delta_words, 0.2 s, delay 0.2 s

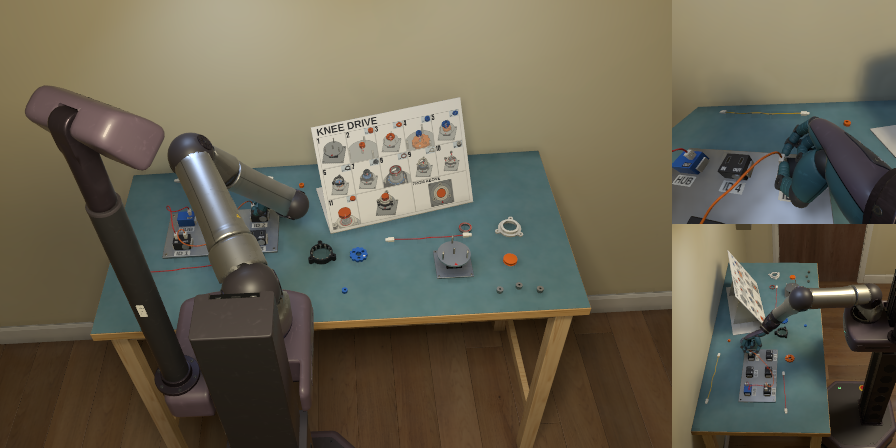R -327 1383 1397, -69 71 10, 13 0 99, 2, tips 15 34 106, 19 57 108, 6 45 62, -10 43 56, -22 42 50. Base. Camera 1429, -5 72 69, 100 7 0

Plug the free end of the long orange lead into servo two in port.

R down 1 close 2t500504498i501494497m500500500r500500500l501499500 B500500500
